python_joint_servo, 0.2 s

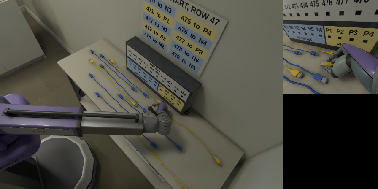R joints 30 84 230 53 -82 -38, 734 -184 18, -17 62 -76, 96 26 0, 0, tips 16 34 122, 24 57 122, 7 32 72, -8 28 66, -16 31 57. Torso joints 542. Base. Camera 379 -552 873, 33 46 -82, 85 -52 5
arm.servo_j([0.517, 1.458, 0.230, 0.920, -1.439, -0.661])
arm.gripper.move(0.000)
arm.move_thumb(0.016, 0.034, 0.122)
arm.move_index(0.024, 0.057, 0.122)
arm.move_middle(0.007, 0.032, 0.072)
arm.move_ring(-0.008, 0.028, 0.066)
arm.move_little(-0.016, 0.031, 0.057)
torso.move(0.542)
base.move(0.000, 0.000, 0.000)

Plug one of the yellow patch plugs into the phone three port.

arm.servo_j([0.526, 1.488, 0.210, 0.915, -1.355, -0.557])
arm.move_thumb(0.020, 0.056, 0.113)
arm.move_index(0.020, 0.038, 0.114)
arm.move_middle(0.007, 0.032, 0.071)
arm.move_ring(-0.008, 0.028, 0.064)
